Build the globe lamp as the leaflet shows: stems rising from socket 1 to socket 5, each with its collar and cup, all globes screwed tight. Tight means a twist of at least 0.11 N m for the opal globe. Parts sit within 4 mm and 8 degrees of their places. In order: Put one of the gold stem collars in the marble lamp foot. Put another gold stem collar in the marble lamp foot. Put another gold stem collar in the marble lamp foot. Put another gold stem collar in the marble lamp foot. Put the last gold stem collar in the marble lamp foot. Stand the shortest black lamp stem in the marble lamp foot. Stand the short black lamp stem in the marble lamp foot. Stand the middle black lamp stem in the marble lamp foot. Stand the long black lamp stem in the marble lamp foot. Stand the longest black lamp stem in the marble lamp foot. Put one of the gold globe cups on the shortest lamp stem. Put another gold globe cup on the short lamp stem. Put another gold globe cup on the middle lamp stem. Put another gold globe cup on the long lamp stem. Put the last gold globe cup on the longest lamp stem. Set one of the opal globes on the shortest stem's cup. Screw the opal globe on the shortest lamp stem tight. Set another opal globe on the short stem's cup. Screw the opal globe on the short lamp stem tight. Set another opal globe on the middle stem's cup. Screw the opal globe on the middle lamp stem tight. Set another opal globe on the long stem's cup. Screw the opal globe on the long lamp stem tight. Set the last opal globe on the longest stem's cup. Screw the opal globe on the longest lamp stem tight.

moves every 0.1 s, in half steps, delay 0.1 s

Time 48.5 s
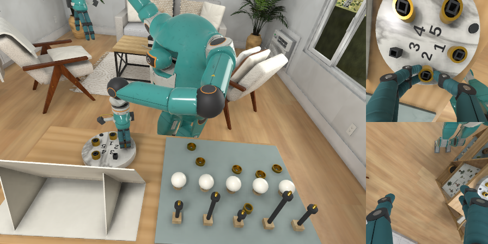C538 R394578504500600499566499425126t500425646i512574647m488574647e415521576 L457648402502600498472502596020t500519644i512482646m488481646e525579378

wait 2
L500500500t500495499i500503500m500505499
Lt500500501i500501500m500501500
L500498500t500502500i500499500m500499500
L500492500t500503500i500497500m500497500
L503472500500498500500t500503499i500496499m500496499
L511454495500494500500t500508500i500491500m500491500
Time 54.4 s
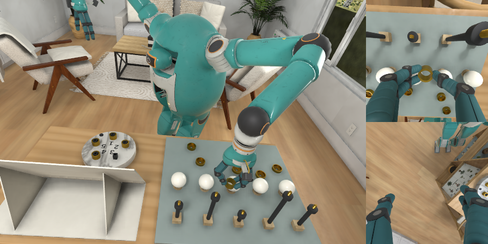C538 R394578504500600499566499425126t500425646i512574647m488574647e415521576 L546630351501600499400501505019t500518645i512482646m488481646e596544400

L387478540501514501500t500486495
L387484540500514500500i500511496m500512496
L386490542500516500500t500485494
L386496542501516501500e431536450
L386500542501516501500
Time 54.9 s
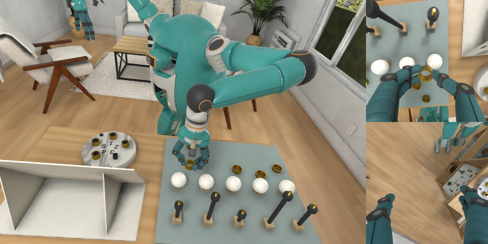C538 R394578504500600499566499425126t500425646i512574647m488574647e415521576 L514625362500600499402500519019t500518645i512482646m488481646e585552389

L383502542500516500500i500512496m500513496
L386510542500514500500t500484494
L386516542500514500500t500484493m500513495
L387520540500516500500
L387524540501516501500
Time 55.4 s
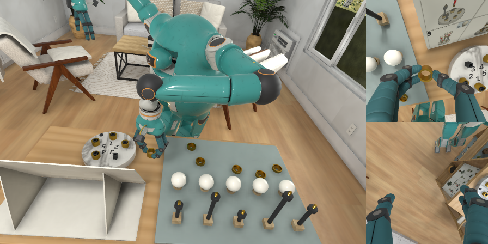C538 R394578503500600499566499425126t500425646i512574647m488574647e415521576 L486627373500600500405500532019t500517645i512482646m488481646e559563377

L390528541501516501500e390528497
L397534539499514501500
L408536534499512501500
L437540524500510500500
L463534513499506501500
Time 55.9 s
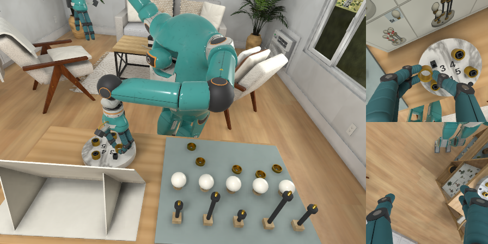C538 R394578504500600499566499425126t500425646i512574647m488574647e415521576 L455637384500600500411500546019t500517645i512482646m488481646e530572377

L483520505499504501500
hold
hold
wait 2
L501504499
L503506500
